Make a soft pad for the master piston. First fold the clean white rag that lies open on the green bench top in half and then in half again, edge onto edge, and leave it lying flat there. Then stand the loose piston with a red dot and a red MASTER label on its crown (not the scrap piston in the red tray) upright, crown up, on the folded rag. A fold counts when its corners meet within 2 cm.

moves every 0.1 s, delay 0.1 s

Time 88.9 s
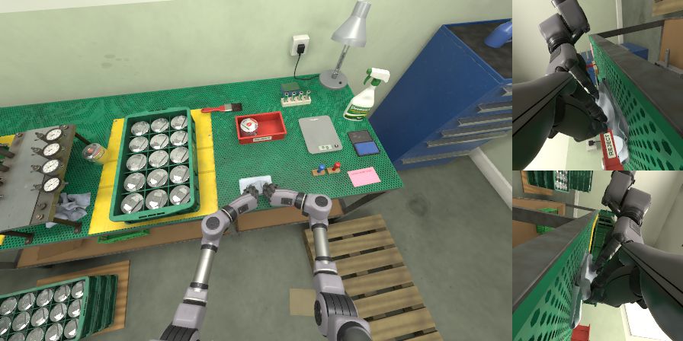C564 R513679320453539579411480458000t514539626i521550625m505548626r488543556l472540551e553648218 L494679318508541591401513503000t514464625i521451625m505452626r488457555l472460551e452649200 E506563

L500501500
hold
hold
hold
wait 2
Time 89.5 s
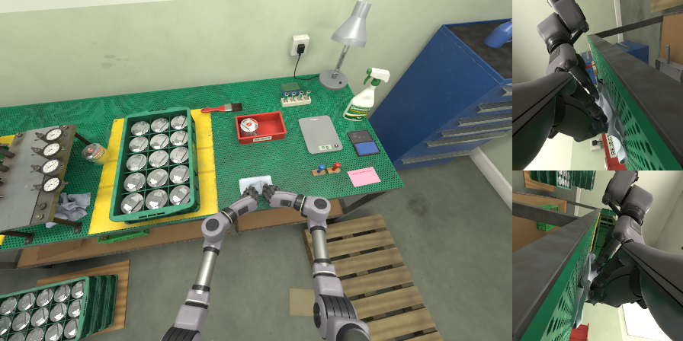C564 R512680320454537581411481459000t514539626i521550625m505548626r488543556l472540551e552648217 L494680317508538592401512504000t514464625i521451625m505452626r488457555l472460551e453649199 E506563

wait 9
R500492504499500500500 L500491504499500500500
R499482509498500500500 L499482509497500499500
R497473518497500499500 L497473517496500499500
R496470524496499499500 L496470523496500499500
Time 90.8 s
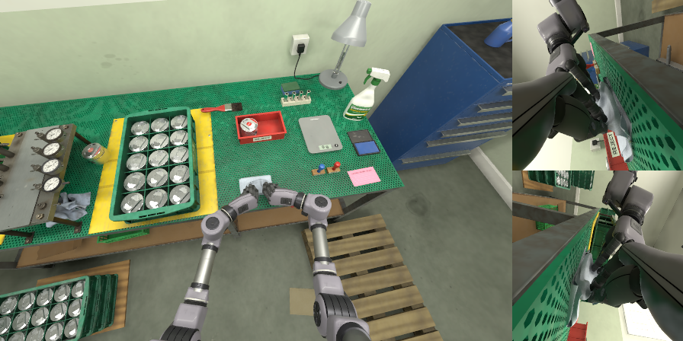C564 R512677322454539580411480459000t514539626i521550625m505548626r488543556l472540551e552647219 L494677319508540591401512503000t514464625i521451625m505452626r488457555l472460551e452649201 E506563

R495472528496499500500 L495472528496500500500
R496479529497500500500 L496479529497500500500
R496486523498500500500 L496485524498500499500
R498491516 L497491516
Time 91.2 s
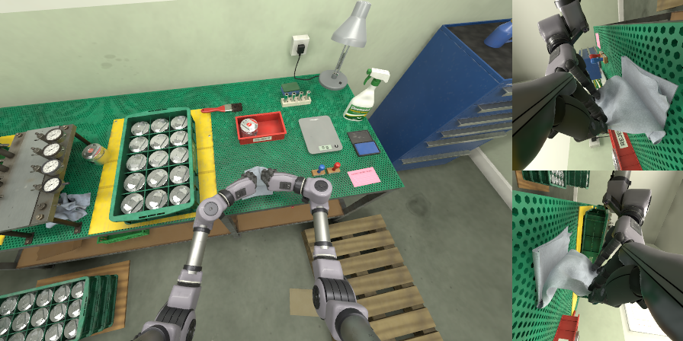C564 R510666332454543578411479459000t514539626i521550625m505548626r488543556l472540551e552644229 L492666329508545589401513502000t514464625i521451625m505452626r488457555l472460551e447650212 E506563

R499496507499500500500 L498496507499501500500
hold
L501500500500500500500
hold
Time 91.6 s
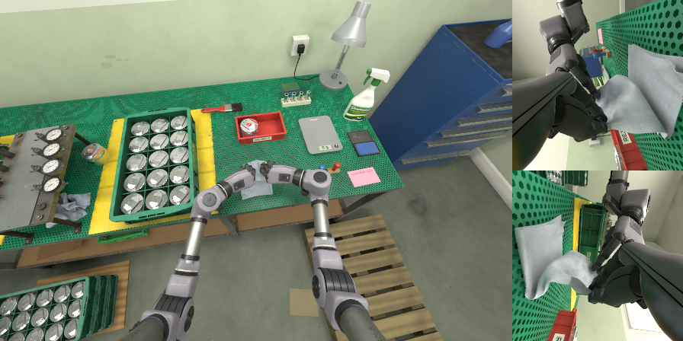C564 R510664337454544577411478460000t514539626i521550625m505548626r488543556l472540551e552642234 L492664334509546588401513503000t514464625i521451625m505452626r488457555l472460551e445650217 E506563

hold
hold
hold
hold
hold
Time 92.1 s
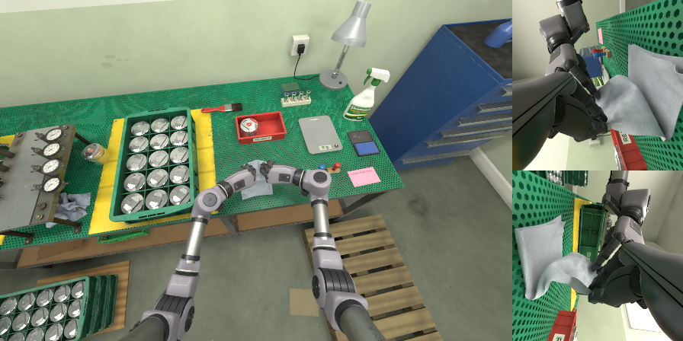C564 R510664337454544577411478460000t514539626i521550625m505548626r488543556l472540551e552642234 L492664334508546588401514502000t514464625i521451625m505452626r488457555l472460551e446650217 E506563

R499492512500499500500 L499497505500499500500
R498486522500497501500 L498495510500498501500
R498487520 L499495510
hold
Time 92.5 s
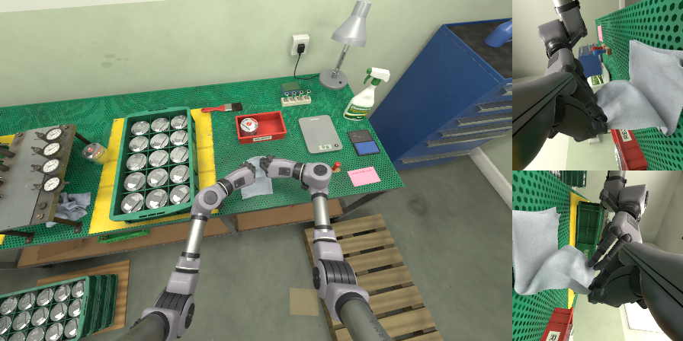C564 R509660342452544576412477457000t514539626i521550625m505548626r488543556l472540551e552639239 L491662336507546589401513501000t514464625i521451625m505452626r488457555l472460551e446650219 E506563

R500501498 L500501498
hold
R500499501
hold
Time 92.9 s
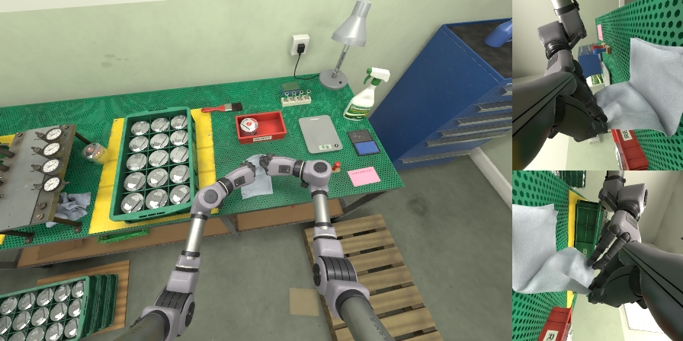C564 R509660343452544576412477457000t514539626i521550625m505548626r488543556l472540551e553638241 L491662336507546589401513501000t514464625i521451625m505452626r488457555l472460551e446649220 E506563

R500499501 L500500501
R500500501 L500500501
hold
R500499502 L500499501
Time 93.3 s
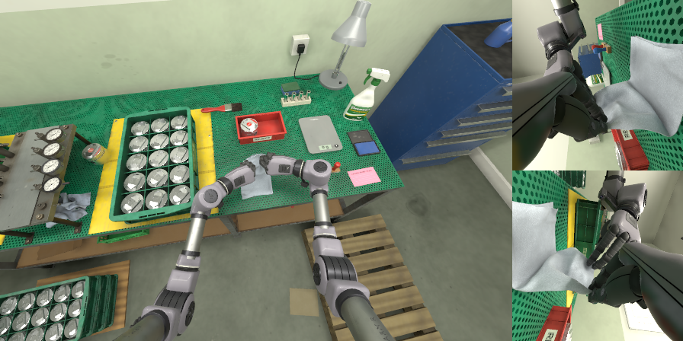C564 R509660343452544576412477457000t514539626i521550625m505548626r488543556l472540551e553638242 L491662337507546589401513501000t514464625i521451625m505452626r488457555l472460551e446649220 E506563

hold
R500500500
hold
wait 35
R500505495501500500500 L501504496501501500500
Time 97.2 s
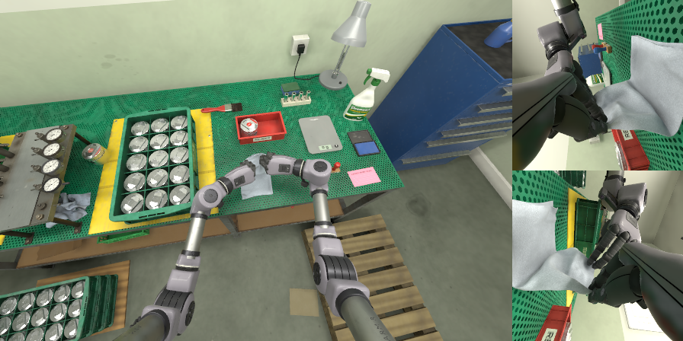C564 R509659343452544576412477457000t514539626i521550625m505548626r488543556l472540551e553638242 L491662337507546589401513501000t514464625i521451625m505452626r488457555l472460551e446649220 E506563

R501511490502501500500 L501509492503501500500
R502519483504502500500 L501515487504501500500
R502522479505502500500 L502518484505501500500
R502522479504502500500 L502518484
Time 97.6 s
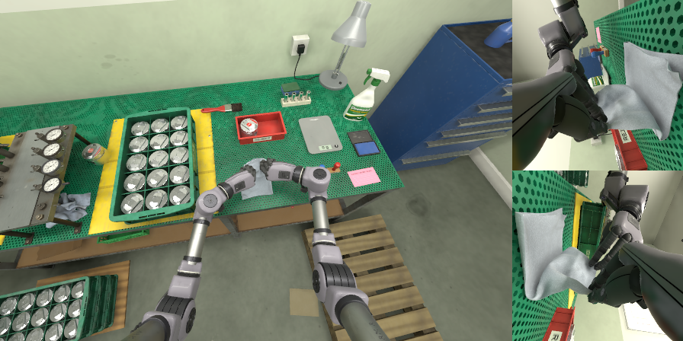C564 R509665339453541578412479458000t514539626i521550625m505548626r488543556l472540551e552640237 L492666333508542590401513503000t514464625i521451625m505452626r488457555l472460551e447650217 E506563

R503520482503501500500 L502516486503500501500
R502515487 L502512490
R502510491502500500500 L502508493502500500500
R501505496 L501503497
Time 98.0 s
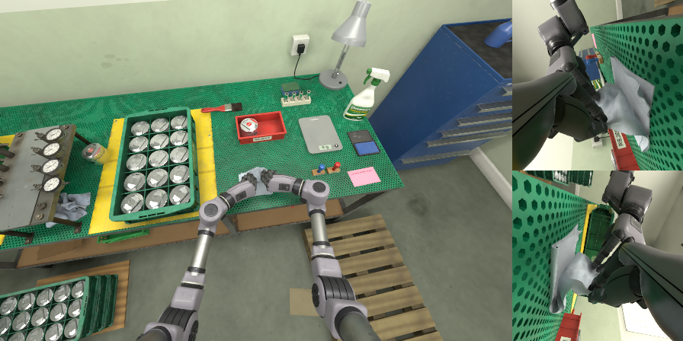C564 R510672332454538580411481458000t514539626i521550625m505548626r488543556l472540551e552644229 L493672328508539592401512504000t514464625i521451625m505452626r488457555l472460551e449650210 E506563

hold
hold
hold
hold
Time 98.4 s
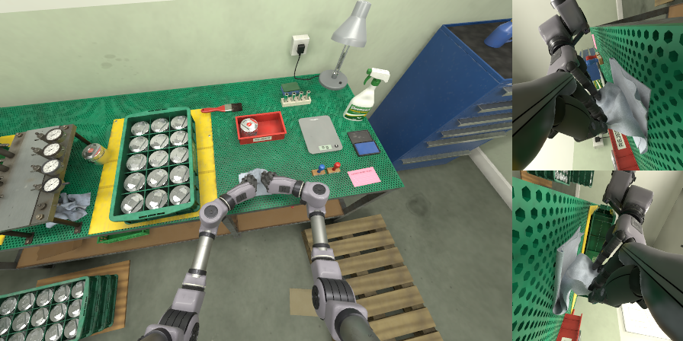C564 R511673331454537581411481458000t514539626i521550625m505548626r488543556l472540551e552645228 L493673328508538592401512504000t514464625i521451625m505452626r488457555l472460551e450650209 E506563

hold
R500500499
R500501498 L500501499
hold
hold
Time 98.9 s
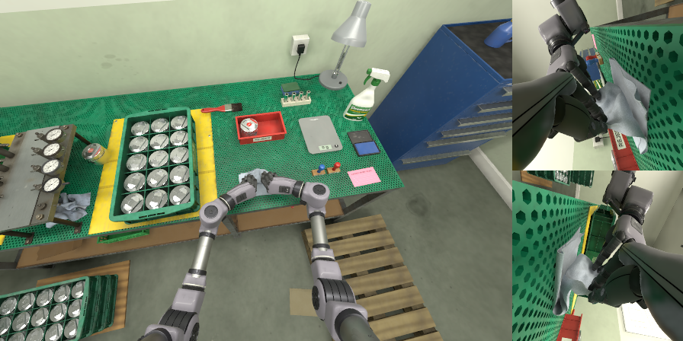C564 R511673331454537581411481458000t514539626i521550625m505548626r488543556l472540551e552645227 L493673327508538592401512504000t514464625i521451625m505452626r488457555l472460551e450650208 E506563

hold
R501508496 L501507495
R501515492501500500500 L501515489501500500500
R501517490 L502517486
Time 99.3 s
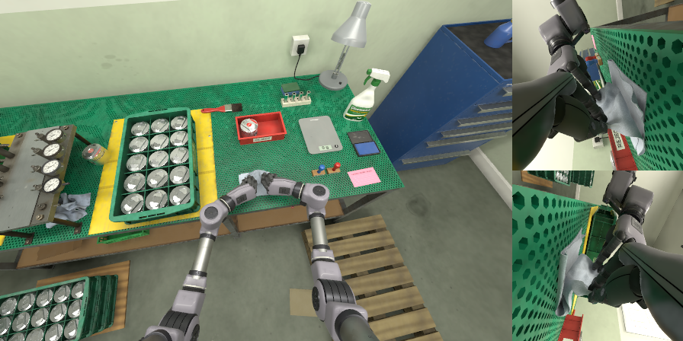C564 R511675330454537581411481458000t514539626i521550625m505548626r488543556l472540551e552645227 L493675326508538592401512504000t514464625i521451625m505452626r488457555l472460551e450650207 E506563

R501514492501500500500 L502514489501500501500
R501508497 L501508495
hold
hold
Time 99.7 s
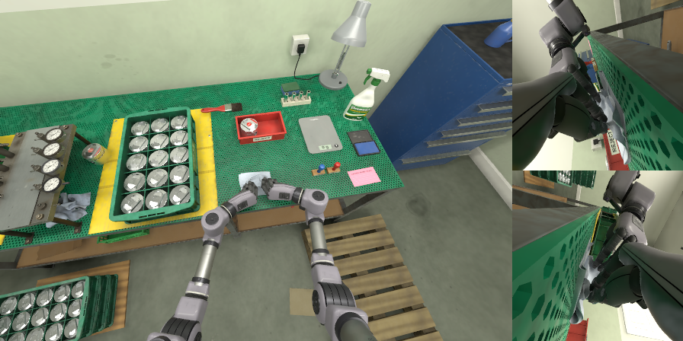C564 R511679327454536581411481458000t514539626i521550625m505548626r488543556l472540551e552646225 L494679322508537593401512504000t514464625i521451625m505452626r488457555l472460551e452649204 E506563

hold
hold
R500498497 L500498498
R501495494 L500497496
R502493490 L501497493
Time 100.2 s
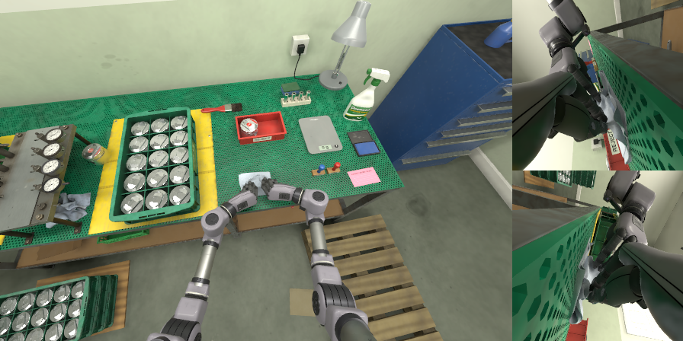C564 R511679327454536581411482458000t514539626i521550625m505548626r488543556l472540551e552646224 L494679322508537593401511504000t514464625i521451625m505452626r488457555l472460551e452649203 E506563

R502493488 L501497492
R501494490 L501496493
R500496493 L500497495
hold
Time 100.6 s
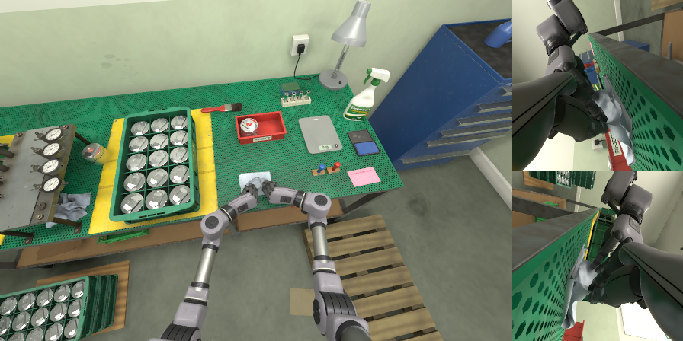C564 R512676322454536581411482458000t514539626i521550625m505548626r488543556l472540551e552647219 L494678319508537593401511504000t514464625i521451625m505452626r488457555l472460551e453649201 E506563

hold
hold
R501500500t506540479i498481491m500483489r500499501l500500501 Lt506461480i499518491m500517488r500500501l500500501
R502500500t503521490i500494497m500496495r500498504l500499504 L499500500t503478491i500502499m500503495r500501505l500501504
R503500500t501498497i501510500m500512499r500497509l501498506 L497500499t501500497i501489500m500487499r500502508l501503506
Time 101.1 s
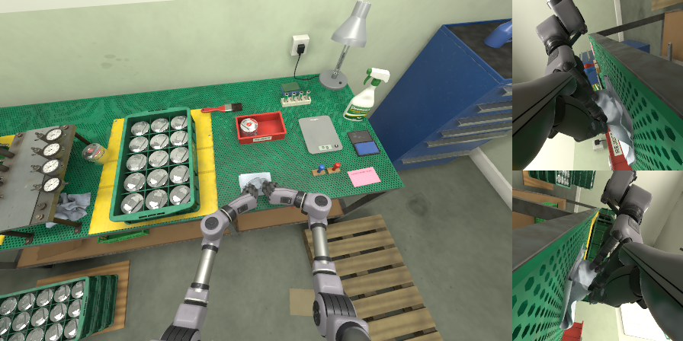C564 R512676322454536581411482458000t514539626i521550625m505548626r488543556l472540551e552648219 L494677319508537593401511504000t514464625i521451625m505452626r488457555l472460551e453649200 E506563

R504500500t501489499i501515501m500517500r500499507l500499506 L496500498t501509499i501485500m500483500r500500507l500501505
R504501500t501487499i502519500m500517500r500499506l500499505 L495501498t500512500i501486499m500485500r500501506l500501505
R505500498i501510499m500510500l500499503 L495500497r500501504
R509497493497500500500t500496500i500502499m500502500r500499502 L493497491497499499500t500504501i500497500m500498500
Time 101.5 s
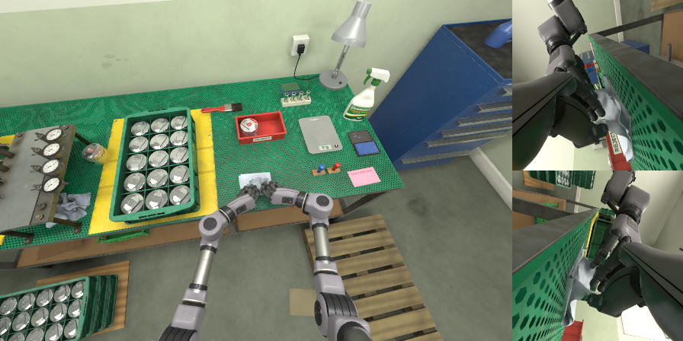C564 R514676322454536581411482458017t515532624i522564626m505564625r489541564l473539558e553648219 L492678318508537593401511504017t515468624i522437625m505436625r489458564l473462557e451649199 E506563

R514494488492500499500 L491493485492499498500m500501500
R517489488488500498500 L489488483488500498500t500499500
R516484492485500498500t500501500 L487483488485501498500
R515480499482500497500 L486478494482501497500
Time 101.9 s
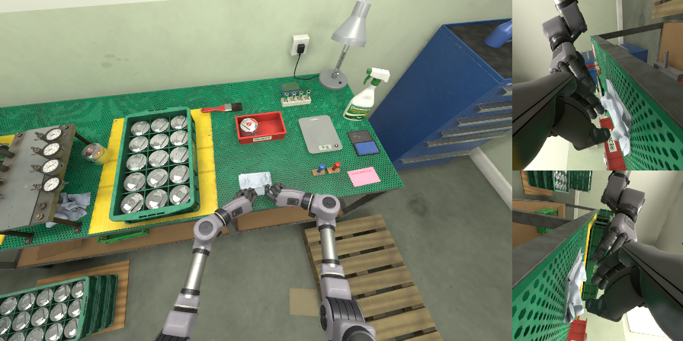C564 R519674318455544577411479460023t515527624i522566625m505566625r489540566l473538559e557648216 L489675313508546589401514502024t515472625i522434625m505434625r489460566l473462559e446649196 E506563

R513478503481500497500 L486476499481500497500
R511480504482500497500 L488478501482500497500
R510484502485500498500 L490481501485500497500
R507488501489500499500 L493486500488500498500
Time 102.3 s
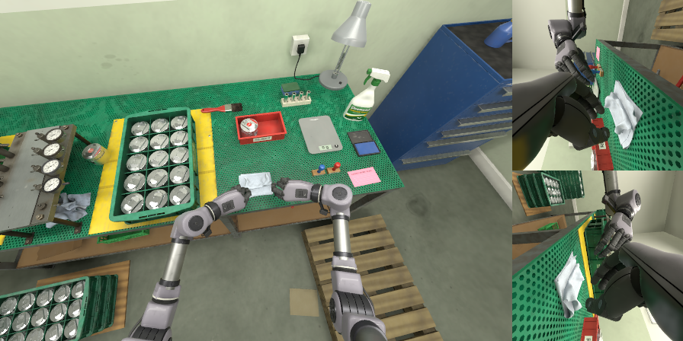C564 R524666317457565563410473467022t515528624i522566625m505566625r489540566l473538559e564646221 L484667310511566574402517498023t515472624i522434625m505434625r489460566l473462559e432649202 E506563

R504492501492500499500 L495491499492500499500
R502496501 L498495499496500499500
hold
L500500500
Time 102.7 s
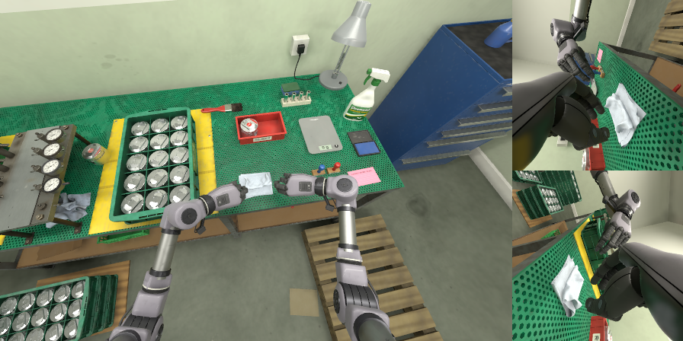C564 R527663318459573555409471470022t515528624i522566625m505566625r489540566l473538559e566645225 L481663310512575566402519496023t515472624i522434625m505434625r489460566l473462559e427649208 E506563

hold
R500500500 B501500500
B510503500
B524507500
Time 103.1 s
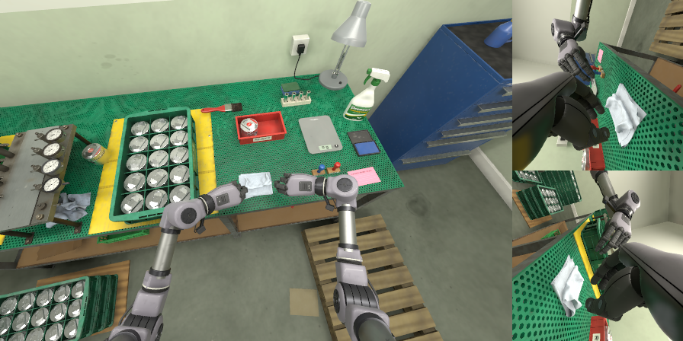C564 R527663318459572555409471470022t515528624i522566625m505566625r489540566l473538559e566645225 L481663310512575565402519496023t515472624i522434625m505434625r489460566l473462559e427649208 E506563

B539511500
B548513500
B549513500
B541511500
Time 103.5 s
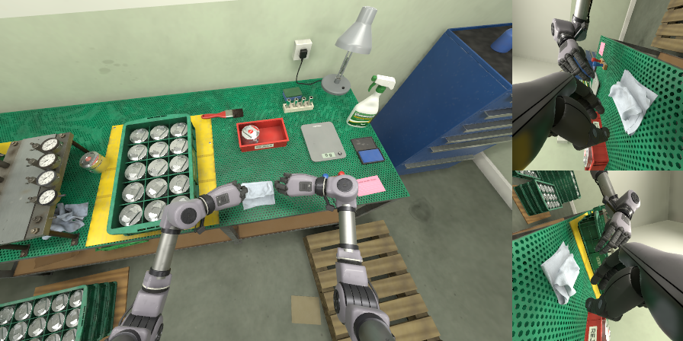C564 R527663318459572555409471470022t515528624i522566625m505566625r489540566l473538559e566645225 L481663310512574566402519496023t515472624i522434625m505434625r489460566l473462559e427649208 E506563

B526507500
hold
hold
hold
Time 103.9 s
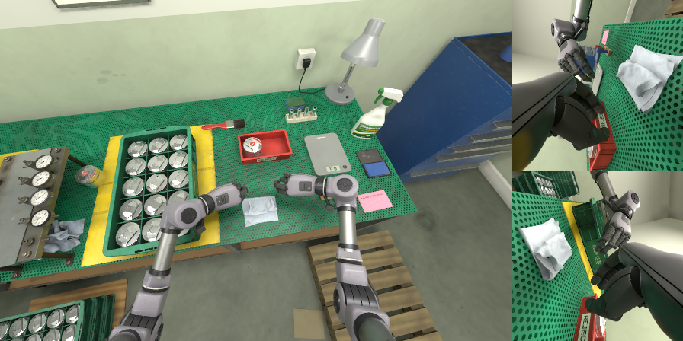C564 R526663318458572555409471470022t515528624i522566625m505566625r489540566l473538559e566645224 L481663311512574566402519496023t515472624i522434625m505434625r489460566l473462559e427649208 E506563

hold
hold
hold
hold
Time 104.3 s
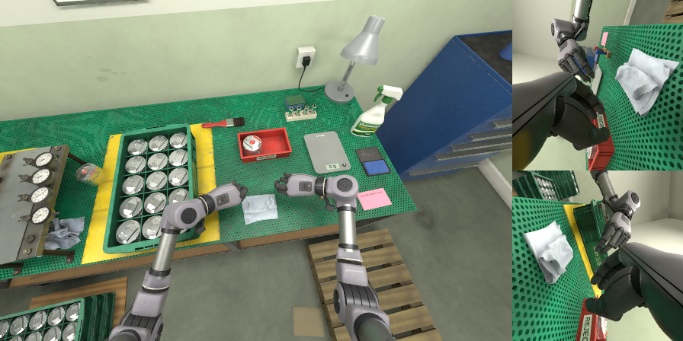C564 R527663318458572555409471470022t515528624i522566625m505566625r489540566l473538559e566645225 L481663310512575566402519496023t515472624i522434625m505434625r489460566l473462559e427649208 E506563

hold
hold
R498501501497500498500m500499500 L501501500497500500500i500501500m500501500
R497502501493501497500t500503500i500496500m500496500 L502503500494499501500t500496500i500504500m500504500
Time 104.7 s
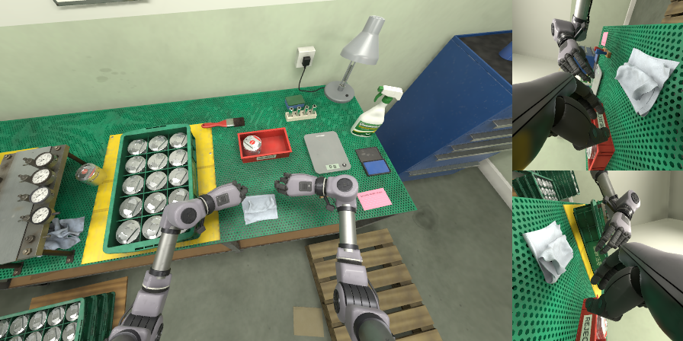C564 R527663318458572555409471470022t515528624i522566625m505566625r489540566l473538559e566645225 L481663310512575565402519496023t515472624i522434625m505434625r489460566l473462559e427649208 E506563

R494503502489501495500t500504500m500495500 L503505501492499501500i500505500m500505500
R493503502486501493500i500496500m500495500 L504507501489499501500t500496500i500505500m500505500
R491504502484501492500t500503500i500495500m500495500 L505508501487498502500t500496500i500505500m500505500
R490505502483501492500t500503500m500495500 L505508502486498502500t500496500i500505500m500505500
